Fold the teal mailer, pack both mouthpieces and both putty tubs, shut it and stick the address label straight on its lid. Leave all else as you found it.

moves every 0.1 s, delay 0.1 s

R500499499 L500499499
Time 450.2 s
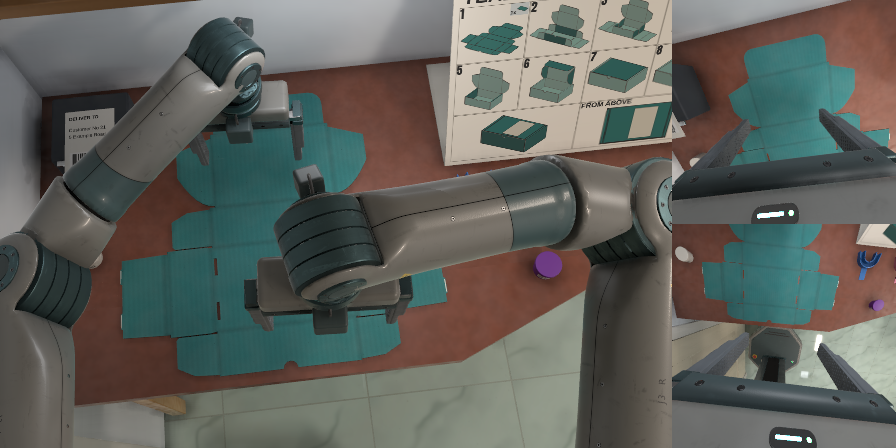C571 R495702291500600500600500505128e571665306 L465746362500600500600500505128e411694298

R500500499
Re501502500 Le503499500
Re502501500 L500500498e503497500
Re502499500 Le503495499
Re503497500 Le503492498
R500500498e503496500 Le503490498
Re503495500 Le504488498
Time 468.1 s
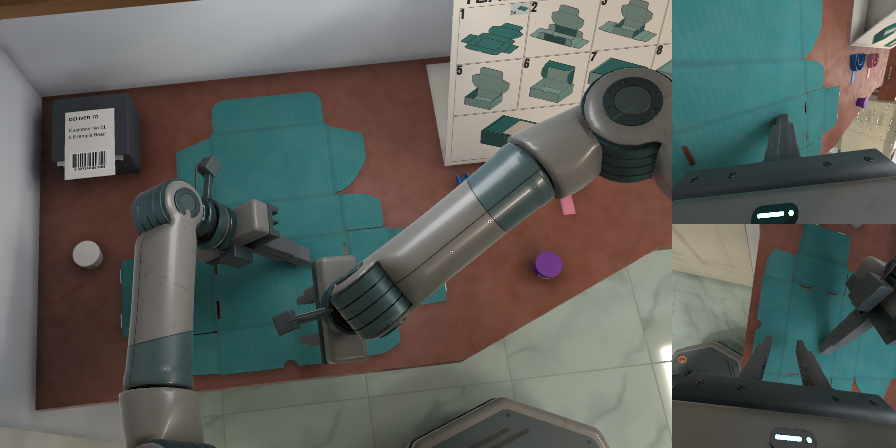C571 R486755301470594513489483598045e577673336 L485766328562579500578439514000e453702244

R498498529512498508492
R499506532510498508500
R498512530508498506500
R499518524506499504500
R499520517505500502500
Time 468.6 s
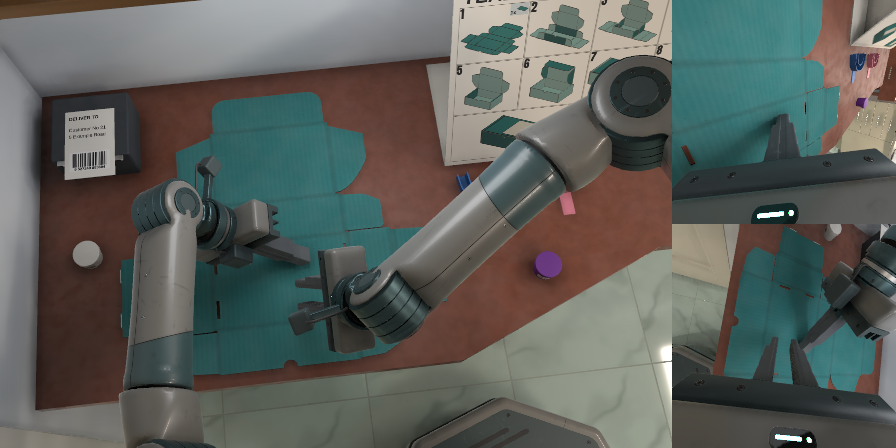C571 R485755311461588527489467594022e579671339 L485766328562579500578439514000e453702244

R500517509503500501500
R500509503
R501491493499500499500e499500499
R502474484496500498500e497489501
R503462474494500498500
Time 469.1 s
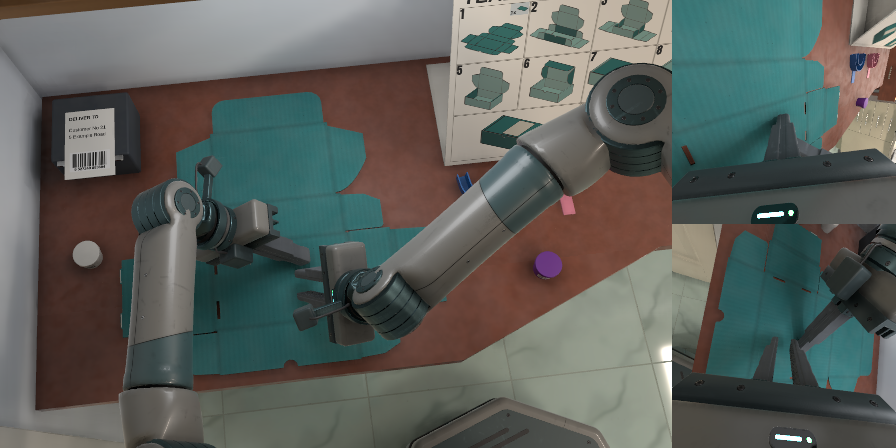C571 R485760315459586530490463592022e580675338 L485766328562579500578439514000e453702244

R505457469492501498500
R507457467490506500500
R511460470488513501503
R517470476486526504500
R523482482483538506491
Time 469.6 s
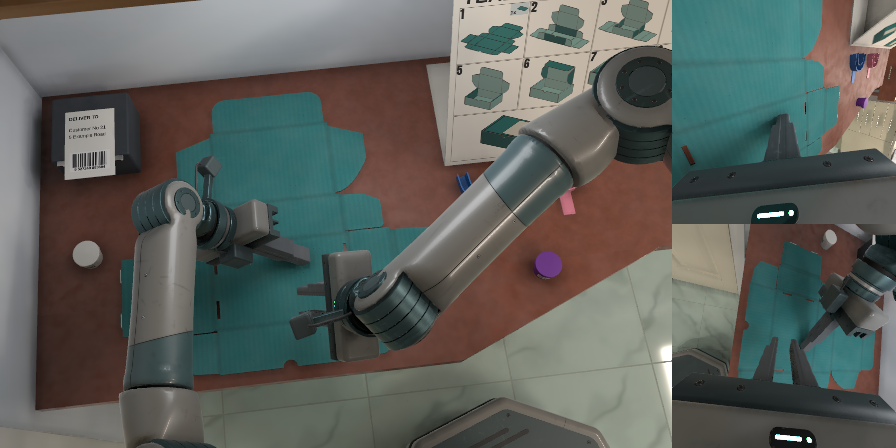C571 R486744304461589523494473596025e579667339 L485766328562579500578439513000e453702244

R528493485482546507500e511531499
R529497487481550508487e513538497
R530499488482551508500e513541495
R530499488482552508483e513541493
R530500488482552508500e513541491
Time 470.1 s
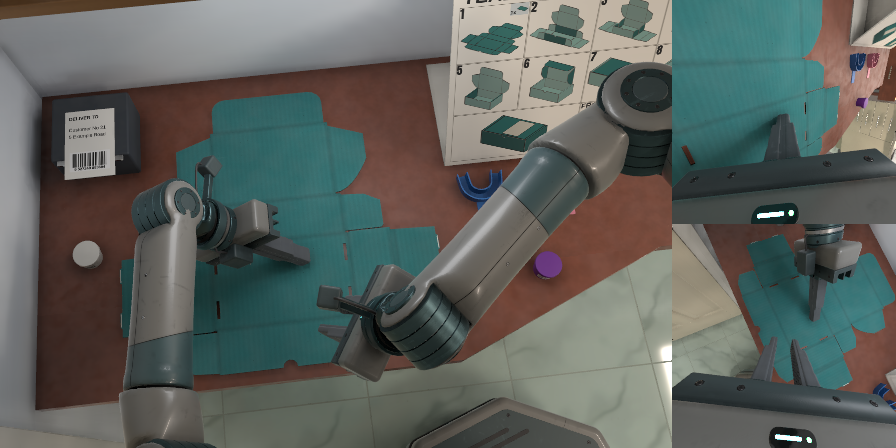C571 R496740298466591522551498586025e583677339 L485766328562579500578439514000e453702244

R531501486482552508500e513534493
R535507485483549508500e514522498
R540516483484544507493e517517502
R541535488489531505500e525521504
R536551495
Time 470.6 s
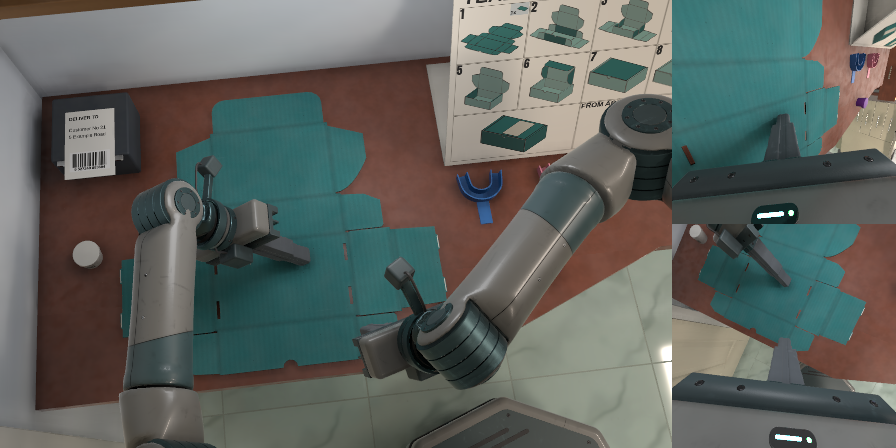C571 R509741292471593521592522533000e588690337 L485766328562579500578439513000e453702244

R524555505
R512548511
R504531511
hold
R501506502
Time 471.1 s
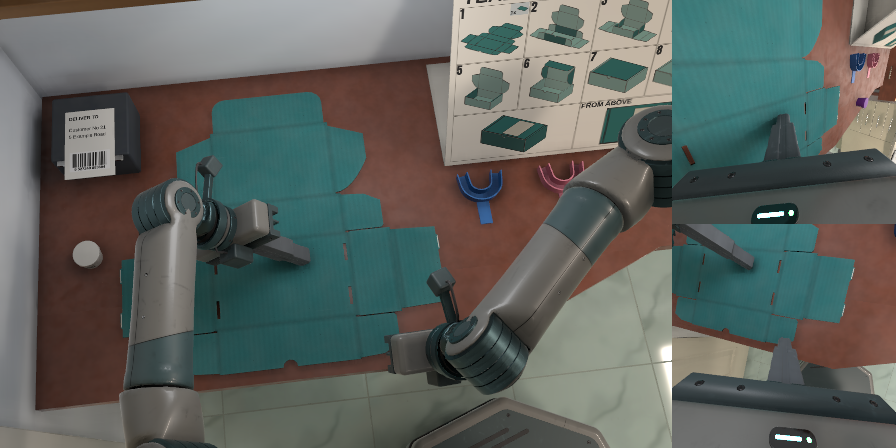C571 R518759293471594521595525517000e598698338 L485766328562579500578439514000e453702244

hold
R501500500
hold
hold
hold
R500500501
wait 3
R496485500500495498500
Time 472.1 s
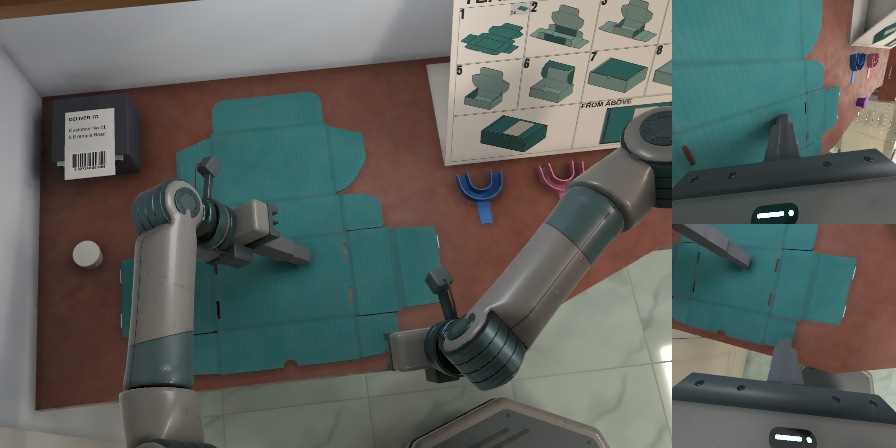C571 R518761294472594520595525517000e599699338 L485766328562579500578439513000e453702244

R490474500501487496514
R479472500502472492508
R470481499502459489512e471457506
R463490499503449486500e466456501
R460494499502445485527e461459494
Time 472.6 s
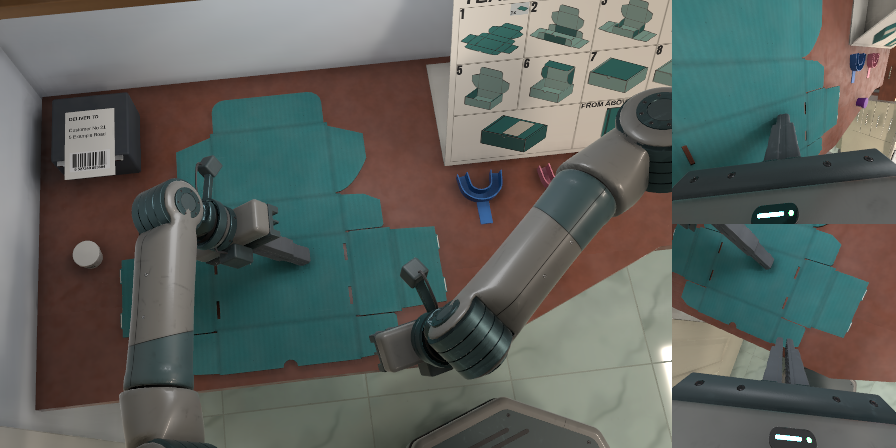C571 R513754294474595516590518540012e593689340 L485766328562579500578439513000e453702244

R460496500503443485500e458462487
R460496501503443485516e455466480
R460496501503442485500e453469473
R461499501503444486517e452477466
R467514501502451488500
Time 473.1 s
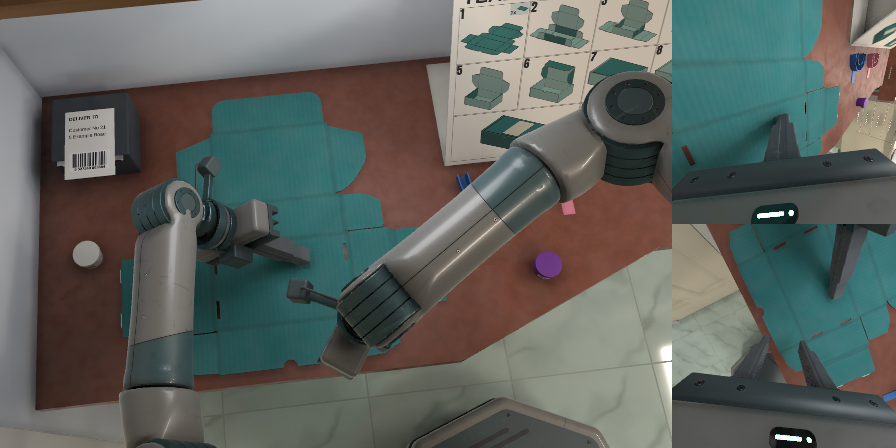C571 R497753294488599505539500592055e576674335 L485766328562579500578439514000e453702244

R474529502502462490508
R485536502502476494500 L502509498
R493534502 L502510498
R498527502501495500500
R501521501
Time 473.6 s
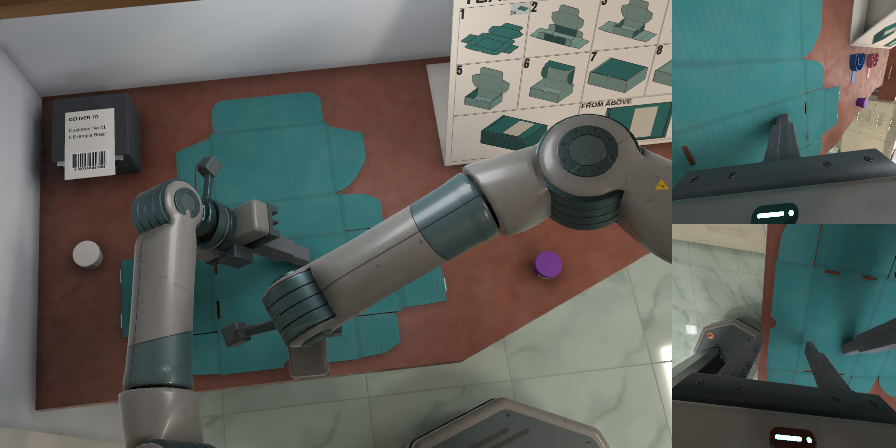C571 R487762294500600504490496599080e564674322 L485766328562579500578439513000e453702244

R501514501
hold
hold
hold
R500501504
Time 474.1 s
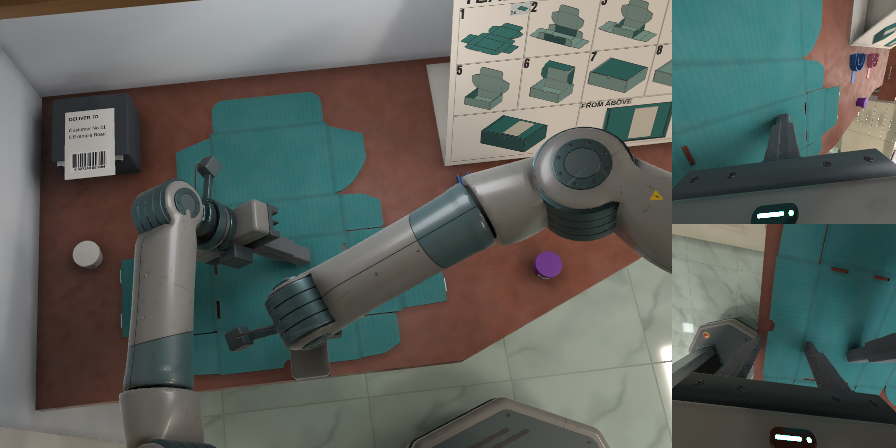C571 R487767294500600504489496599080e564678321 L485766328562579500578439513000e453702244

R500501508
R499501512
R499500514
R499497512504500503500
R500493508508500505500
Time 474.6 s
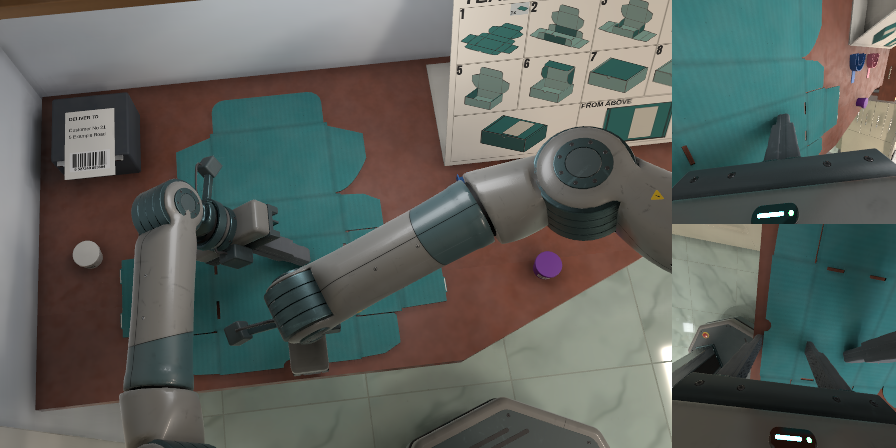C571 R486767296500600504489496599080e564677321 L485766328562579500578439513000e453702244

R500489508513499510500
R501486507516499513500 L502511498
R501484507516498516500
R501483506515497517500
R501482507512497514500
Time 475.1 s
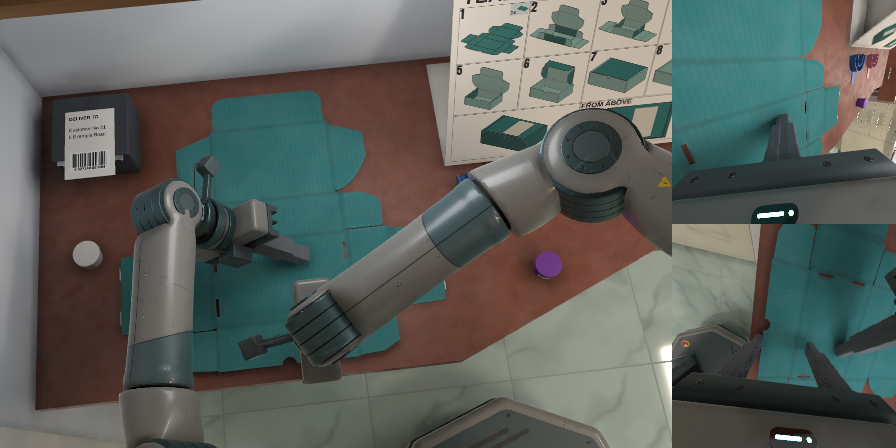C571 R486764297487598517489481598081e566673325 L485766328562579500578439513000e453702244

R501482508508497511494
R501482509505498508500
R500483511503498506488e510494512
R500485511501499504500
R500487513500500502479
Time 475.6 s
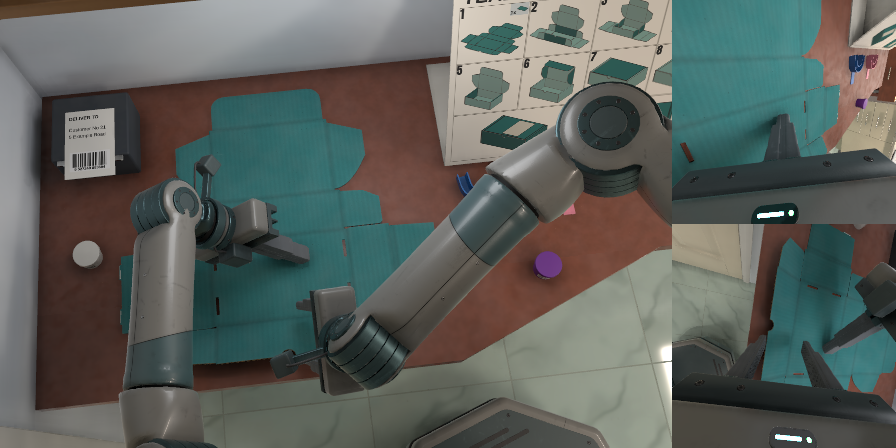C571 R486758298471592525489471595066e570669330 L485766328562578501578439513000e453702245

R500489517500500503500
R499492524501499504484
R498496530503498506500
R498501534504498508491
R498507535505498507500
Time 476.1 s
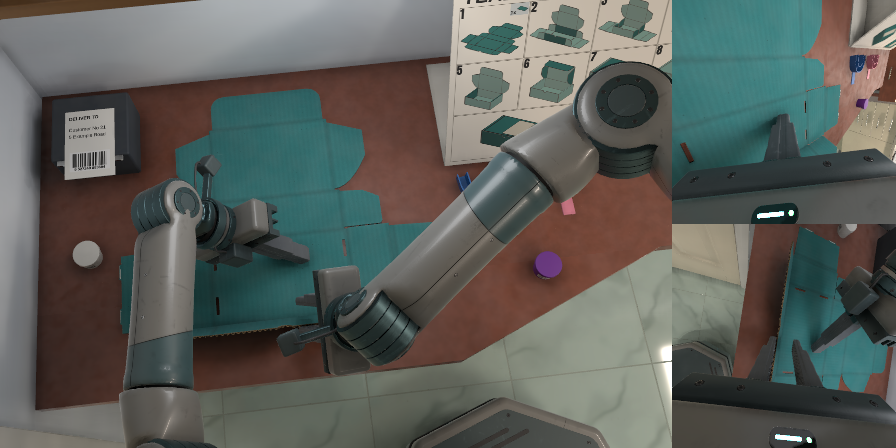C571 R485754303466591524489471595031e574668335 L485766329562579501578439513000e453702244

R498514534506499506500
R499519527506499504500
R500522519505500502500
R500518512
R501512505
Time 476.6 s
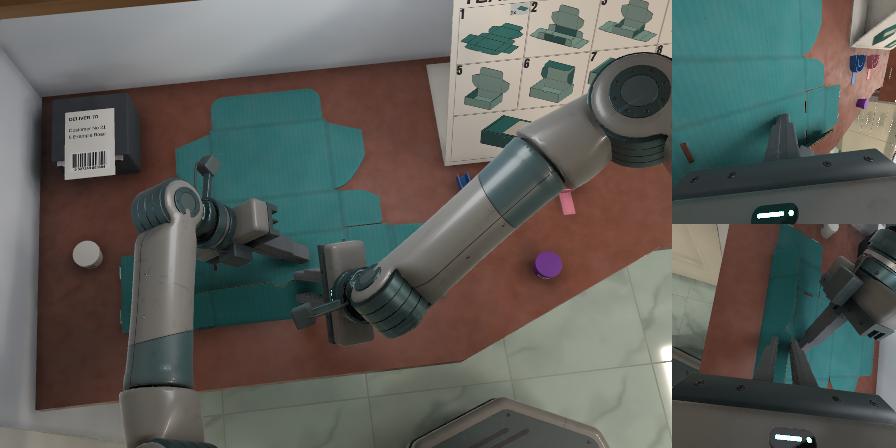C571 R484758315459586529489464593022e579670338 L485766329562579501578439513000e453702244

R502499497499501499500
R503485488497501498500
R504471477494501497500
R505460468492501498500e495481501
R507456467490505500500
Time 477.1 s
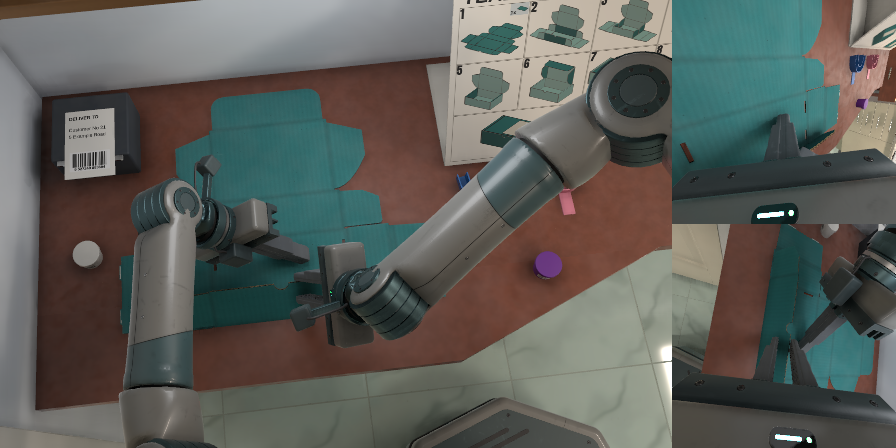C571 R485755312460588528490466593022e578668338 L485766329562579501578439513000e453702244

R511458469488512502503
R517469475486525504500
R523482481484538506491
R528493485482546507500
R529497487481550508496e513537499
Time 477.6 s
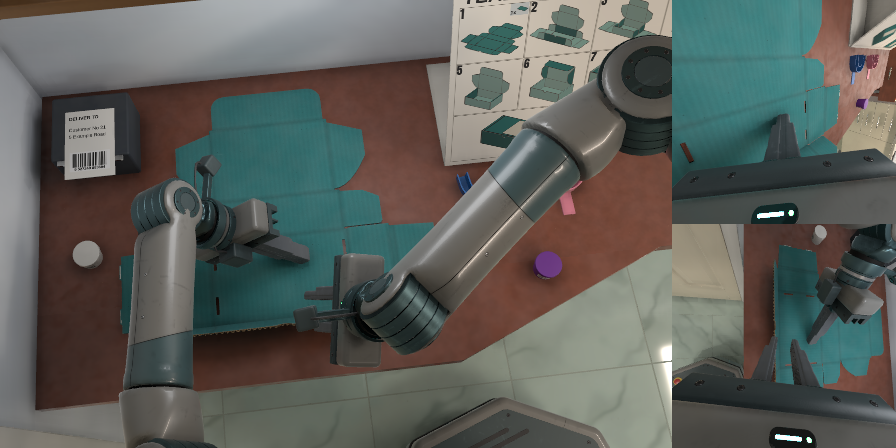C571 R489741301463590521511482598016e579665340 L485766329562579501578439513000e453702244

R530499487481551508500
R530499487481552508497
R530500488482552508500
R531501487482552508500
R535507485483549508500
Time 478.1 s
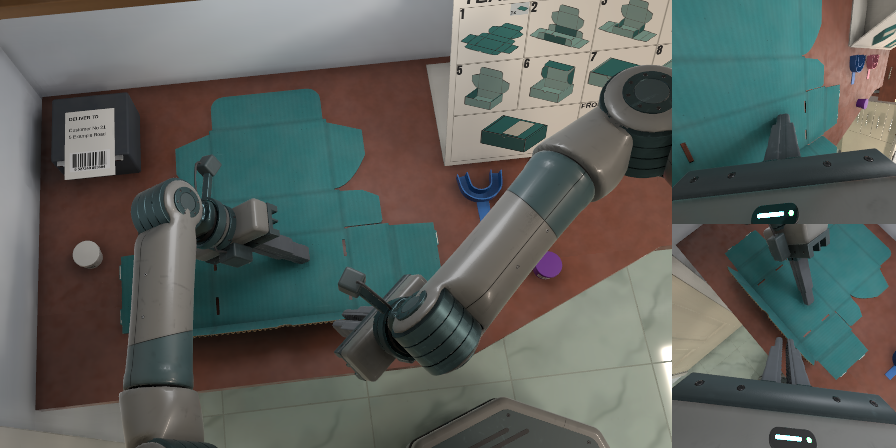C571 R501740296468592522572509568008e584679339 L485766329562579501578439513000e453702244

R540516483484544507492e521536496
R541535488489531505500e527533500
R536550495e530530501
R525556505
R512548511499502500500
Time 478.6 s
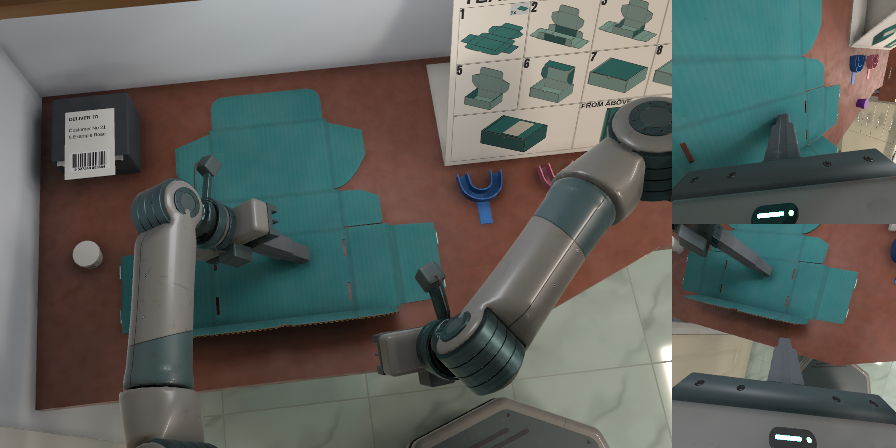C571 R515749291471594520595525519000e593694338 L485766329562579501578439513000e453702244

R504532510
R501517507
R501506502
hold
hold
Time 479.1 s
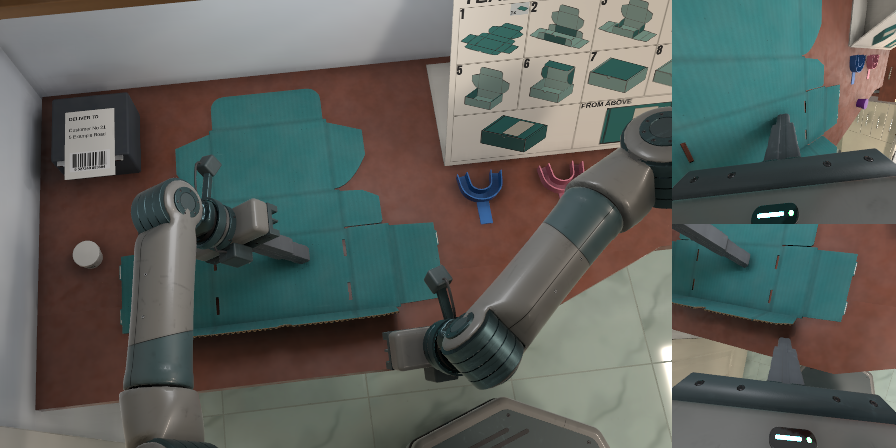C571 R518762294472594520595525517000e599699338 L485766329562579501578439513000e453702244

R497502517
R495504533
R494501545
R495495545
R490491541
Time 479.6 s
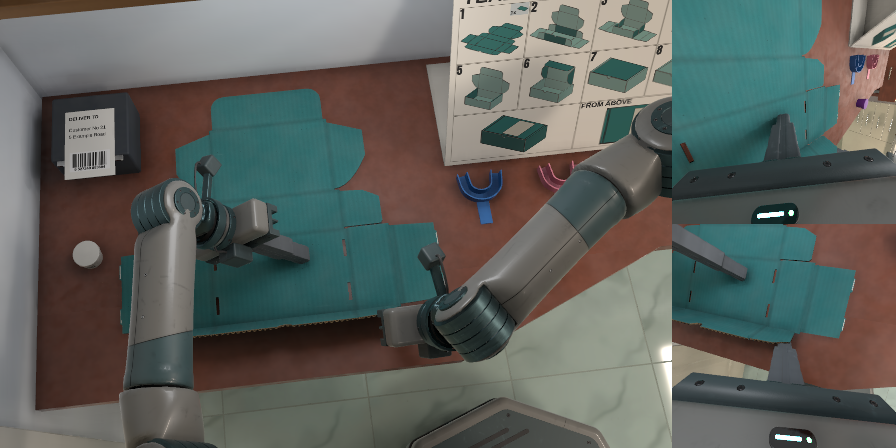C571 R516763303472594520595525517000e602697341 L485766329562579501578439513000e453702244

R483490536
R474492529
R467494522
R464498511
R464501503
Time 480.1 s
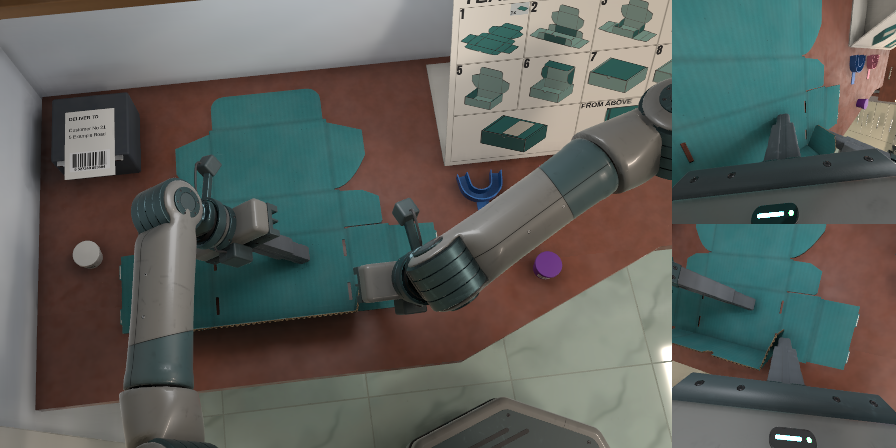C571 R508760316472594520595525517000e601691344 L485766329562579501578439513000e453702244

R466503494
R470504489e474505482
R476505485
R482505484
R489505485
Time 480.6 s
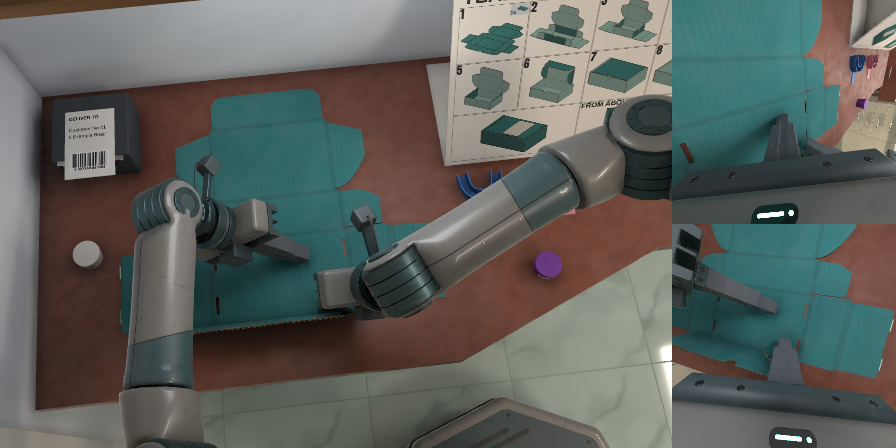C571 R495761313472594520595525517000e591691338 L485766329562579501578439513000e453702244

R494501490
R502485500
R508468511
R510458514
R510457510 L503507496
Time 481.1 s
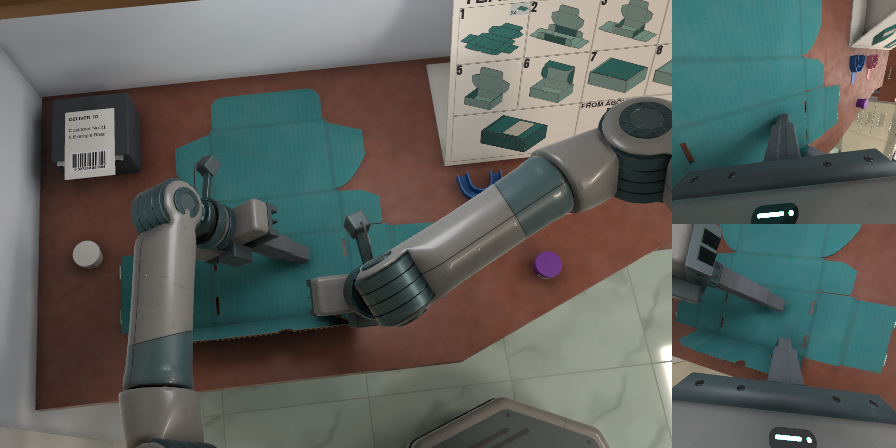C571 R494757312472594520595525517000e588690337 L485766329562579501578439513000e453702244

R507459505 L502492497
R506462503 L499474498499500502500
R505472502 L488454493502500505500
R502483501500499500500 L475440486505500509500
R492499507496499503500 L459443472509500514500
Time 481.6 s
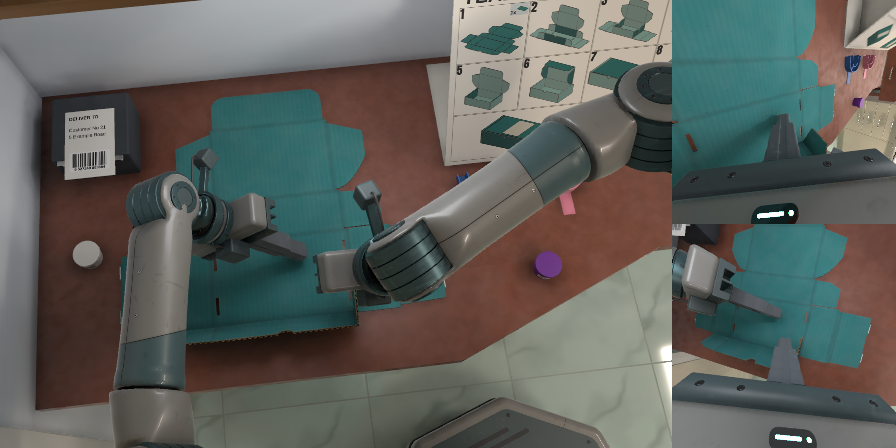C571 R496743314471594520595525517000e590681342 L483758328559580501580441513000e451700243

R479510515492499506500e508514499 L448452461511499517500
R466521526487499509500 L442463452513499519500
R460529531485498511500 L442470446513499519500
R464540530486498511500 L449480438512499517500e476465414
R474549522490499509500 L456490431511499515500e482461410
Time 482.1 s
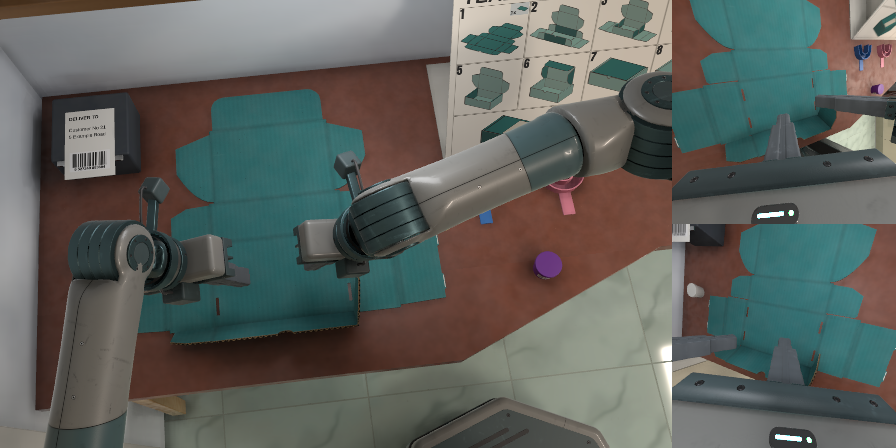C571 R486748321464593507592535515000e592685342 L462742311538591515592460507000e438688219

R485547513 L461503428509499512500
R494539506498500504500 L462515431507499510500
R498528502 L463534449
R501521501 L467550471
R501517501 L477555493
